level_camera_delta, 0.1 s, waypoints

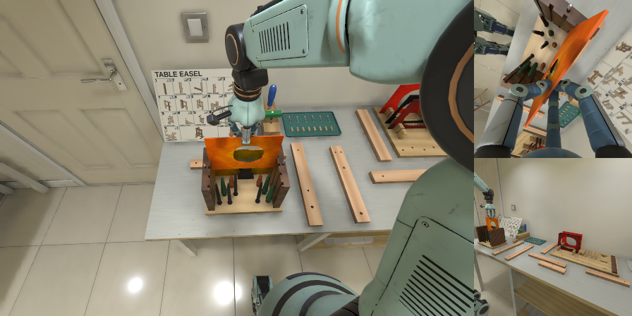R 20 445 357, -2 100 -3, -5 2 100, 0, tips 0 -10 147, 5 4 145, -5 4 146. Base. Camera 742, 0 84 55, 100 0 0

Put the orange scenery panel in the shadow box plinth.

R500513500500501499510t500518490i481488486m519488485 B500500500
